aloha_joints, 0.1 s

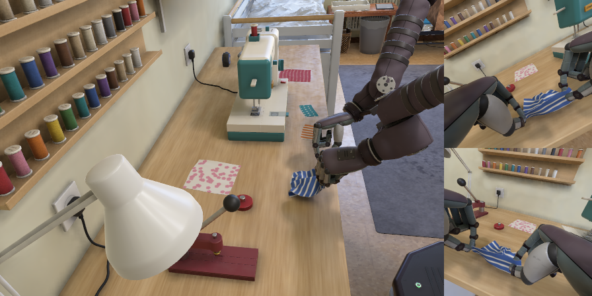R joints 4 37 19 124 13 -30 -11, 595 -34 59, 20 47 -86, 98 0 22, 0, tips 14 35 140, 15 45 142, 7 38 65, -9 37 58, -23 36 52. L joints 14 34 31 120 47 -32 -56, 593 81 68, 22 -21 -95, -97 -1 -22, 0, tips 14 -36 140, 15 -46 142, 7 -37 65, -9 -36 58, -23 -35 52. Torso joints 462. Camera 677 841 674, 20 -81 -55, -98 -19 -8
[0.249, 0.598, 0.534, 2.093, 0.819, -0.565, -0.973, 0.00, 0.014, -0.036, 0.140, 0.015, -0.046, 0.142, 0.007, -0.037, 0.065, -0.009, -0.036, 0.058, -0.023, -0.035, 0.052, 0.078, 0.638, 0.331, 2.161, 0.222, -0.515, -0.187, 0.00, 0.014, 0.035, 0.140, 0.015, 0.045, 0.142, 0.007, 0.038, 0.065, -0.009, 0.037, 0.058, -0.023, 0.036, 0.052, 0.462]

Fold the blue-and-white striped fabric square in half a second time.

[0.235, 0.589, 0.517, 2.076, 0.859, -0.540, -1.005, 0.00, 0.016, -0.047, 0.137, 0.017, -0.034, 0.136, 0.007, -0.037, 0.066, -0.009, -0.036, 0.058, -0.023, -0.035, 0.052, 0.063, 0.628, 0.318, 2.146, 0.242, -0.485, -0.194, 0.00, 0.016, 0.046, 0.137, 0.017, 0.033, 0.137, 0.007, 0.038, 0.065, -0.009, 0.037, 0.058, -0.023, 0.036, 0.052, 0.462]
